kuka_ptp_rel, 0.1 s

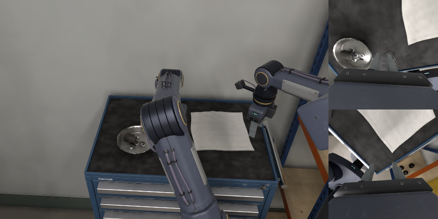R joints -39 34 0 77 -17 81 -14, 439 28 155, 2 -1 -100, 85 -53 2, 52. L joints 10 20 5 87 -24 72 -17, 476 327 96, 1 1 -100, -31 -95 -2, 22. Torso joints 529. Camera -370 301 891, 77 4 -64, 6 -100 1

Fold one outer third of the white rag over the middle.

R: PTP_REL {A1 0.81, A2 0.70, A3 0.53, A4 0.12, A5 -0.40, A6 -0.70, A7 -2.73}
R: GRIP(47.0)
L: PTP_REL {A1 -0.81, A2 0.36, A3 0.81, A4 0.65, A5 -0.95, A6 0.09, A7 -2.41}
